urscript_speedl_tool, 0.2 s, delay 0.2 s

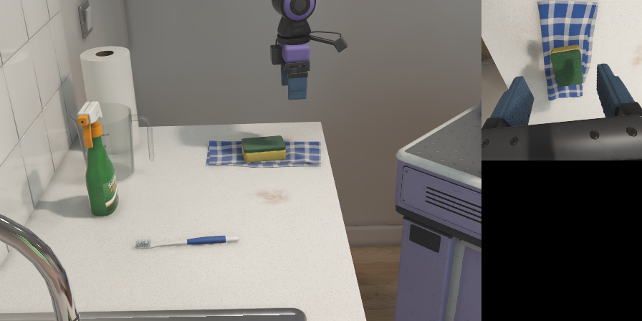R 95 507 1326, 0 100 0, 11 0 -99, 77. Camera 671, -2 46 89, 100 4 0

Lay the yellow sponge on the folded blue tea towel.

halt
